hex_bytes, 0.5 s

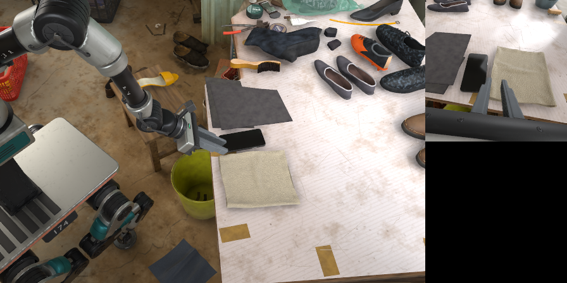R 34 1011 706, 74 67 9, 13 -1 -99, 22. Camera 1652, 0 81 58, 100 -1 0

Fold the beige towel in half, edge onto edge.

7327B6531800800800D43
